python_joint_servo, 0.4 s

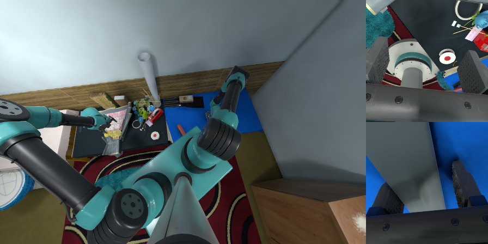R joints 64 83 86 53 -11 -86, 210 -554 15, 0 0 -100, -52 -86 1, 64. L joints 8 64 112 -88 20 100, 593 216 299, 1 0 -100, 35 -94 0, 94. Camera 14 -34 1165, 29 -22 -93, -61 -79 0
right.servo_j([1.120, 1.444, 1.499, 0.917, -0.196, -1.510])
right.gripper.move(0.064)
left.servo_j([0.132, 1.124, 1.947, -1.530, 0.344, 1.738])
left.gripper.move(0.094)

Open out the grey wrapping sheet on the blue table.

right.gripper.move(0.024)
